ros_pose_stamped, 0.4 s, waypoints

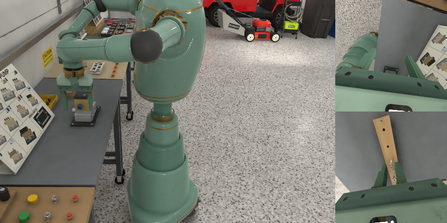R 456 -310 942, 0 0 -100, 98 -21 0, 21. L 398 328 1070, 0 0 -100, 98 -21 0, 77. Base. Camera 331 1276 1567, -24 -84 -49, -97 25 4
right_pose: {position: {x: 0.4563, y: -0.3100, z: 0.9416}, orientation: {x: -0.778, y: -0.629, z: -0.001, w: 0.000}}
right_gripper: {position: 0.0207}
left_pose: {position: {x: 0.3984, y: 0.3282, z: 1.0697}, orientation: {x: 0.777, y: 0.630, z: 0.001, w: 0.001}}
left_gripper: {position: 0.0769}
base: {forward: 0.0000, left: 0.0000, turn_left: 0.000}

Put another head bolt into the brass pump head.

right_pose: {position: {x: 0.4570, y: -0.3099, z: 0.9437}, orientation: {x: -0.778, y: -0.629, z: -0.001, w: 0.000}}
right_gripper: {position: 0.0000}
base: {forward: 0.0000, left: -0.0001, turn_left: 0.000}
